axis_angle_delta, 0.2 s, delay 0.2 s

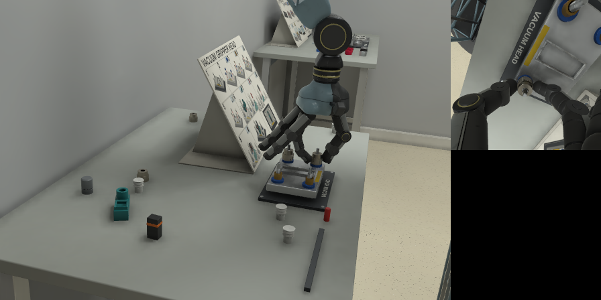R 298 25 64, 0 0 -100, 84 54 0, 24, tips 0 -26 176, 30 123 159, 0 22 179, -30 122 160. Base. Camera 49 1141 488, 37 -86 -35, -91 -41 5

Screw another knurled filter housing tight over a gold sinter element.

position: 0.0 0.0 0.0; rotation: 0.01 0.01 -1.00 47.5; gripper: 0.5; thumb: 0.0 3.0 -1.3; index: 0.0 -1.0 0.9; middle: 0.0 -3.9 -2.1; ring: 0.0 -0.9 0.7
base: 0.0 0.0 0.0
